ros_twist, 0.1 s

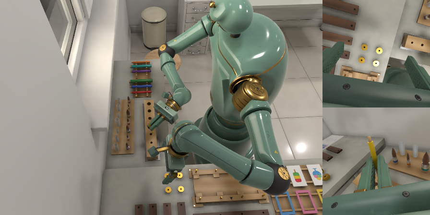R 485 210 863, 74 64 -19, 64 -77 -7, 6. L 445 443 982, 30 0 -95, 1 -100 0, 110. Base. Camera 483 788 1809, -4 -58 -81, -100 7 0

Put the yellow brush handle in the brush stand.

right_twist: {linear: {x: 0.000, y: 0.217, z: 0.001}, angular: {x: 0.23, y: -0.58, z: 0.25}}
right_gripper: {position: 0.000}
left_twist: {linear: {x: 0.000, y: 0.000, z: 0.000}, angular: {x: 0.00, y: 0.00, z: 0.00}}
left_gripper: {position: 0.110}
cmd_vel: {linear: {x: 0.000, y: 0.000}, angular: {z: 0.00}}
